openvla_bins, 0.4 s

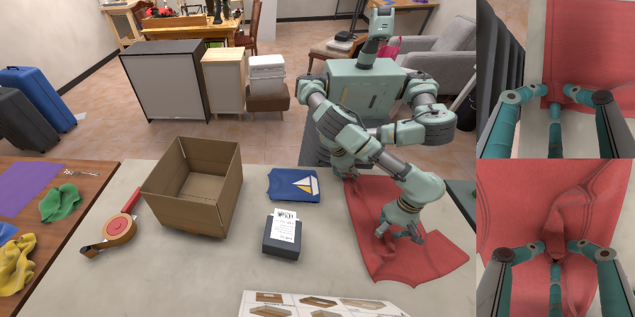R 512 248 730, 7 72 69, -82 -36 45, 41, tips 0 -28 147, 25 14 146, -25 14 146. L 481 67 914, 56 63 54, 33 43 -84, 28, tips 0 22 147, 19 -11 146, -19 -11 146. Base. Camera 1561, -7 -70 -71

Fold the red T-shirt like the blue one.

128 129 129 128 128 128 74 128 128 128 128 128 128 128 128 128 130 128 128 128 128 128 51 128 128 128 128 128 128 128 128 128 128 128 128
